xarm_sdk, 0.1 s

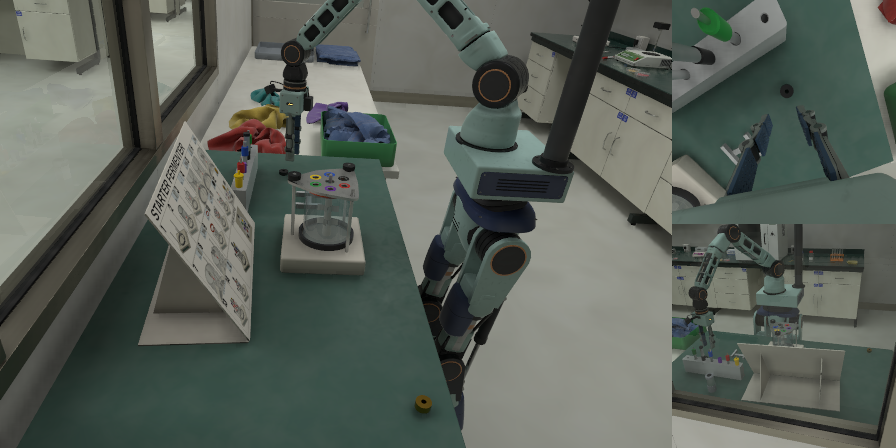R 509 -233 90, 0 0 -100, -24 -97 0, 46. Base. Camera 478 1139 642, -7 -86 -50, -100 4 8
arm.set_servo_cartesian([508.9, -233.4, 90.3, 179.9, 0.0, -13.7])
arm.set_gripper_position(280)
base.move(0.0, 0.0, 0.0)

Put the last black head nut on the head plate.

arm.set_servo_cartesian([519.8, -242.4, 88.9, 180.1, 0.2, -4.4])
base.move(0.0, -0.1, 0.0)
